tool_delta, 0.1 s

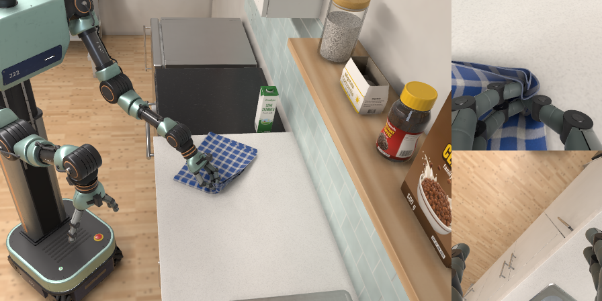R -282 1032 783, 0 100 0, 59 0 81, 126, tips 0 -75 146, 12 74 147, -12 74 147. L 63 1254 1145, 59 73 -34, -49 0 -87, 0, tips 0 2 145, 12 -12 143, -12 -10 147. Camera 2194, 6 68 73, 100 -9 0

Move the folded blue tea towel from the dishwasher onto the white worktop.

R500500500500500500500 L502509501501503499500t500471479i500511495m500529485
